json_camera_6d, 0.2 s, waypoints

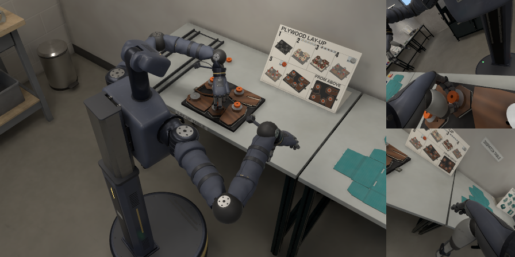R 336 89 1556, 4 69 72, 78 -47 41, 96, tips 15 -12 123, 21 106 124, 4 106 125, -13 107 122, -28 104 102. L 114 -116 1892, 5 69 72, -4 -72 69, 24, tips 16 -26 124, 24 -66 125, 6 -65 125, -10 -43 56, -22 -42 51. Base. Camera 1351, -4 -69 -72
{"right": {"position": [0.336, 0.089, 1.556], "rotation": [-0.624, -0.543, 0.562, 0.780, -0.472, 0.410], "gripper": 0.096, "thumb": [0.015, -0.012, 0.123], "index": [0.021, 0.106, 0.124], "middle": [0.004, 0.106, 0.125], "ring": [-0.013, 0.107, 0.122], "little": [-0.028, 0.104, 0.102]}, "left": {"position": [0.114, -0.116, 1.892], "rotation": [-0.998, 0.060, 0.005, -0.040, -0.719, 0.694], "gripper": 0.024, "thumb": [0.016, -0.026, 0.124], "index": [0.024, -0.066, 0.125], "middle": [0.006, -0.065, 0.125], "ring": [-0.010, -0.043, 0.056], "little": [-0.022, -0.042, 0.051]}, "base": [0.000, 0.000, 0.000]}

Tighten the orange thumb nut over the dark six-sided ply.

{"right": {"position": [0.336, 0.090, 1.556], "rotation": [-0.624, -0.543, 0.562, 0.780, -0.472, 0.410], "gripper": 0.096, "thumb": [0.015, -0.012, 0.123], "index": [0.021, 0.106, 0.124], "middle": [0.004, 0.106, 0.125], "ring": [-0.013, 0.107, 0.122], "little": [-0.028, 0.104, 0.102]}, "left": {"position": [0.114, -0.115, 1.892], "rotation": [-0.904, -0.278, 0.326, 0.426, -0.667, 0.612], "gripper": 0.009, "thumb": [0.015, -0.042, 0.119], "index": [0.022, -0.059, 0.123], "middle": [0.006, -0.060, 0.123], "ring": [-0.010, -0.043, 0.056], "little": [-0.022, -0.042, 0.050]}, "base": [0.000, 0.000, 0.000]}
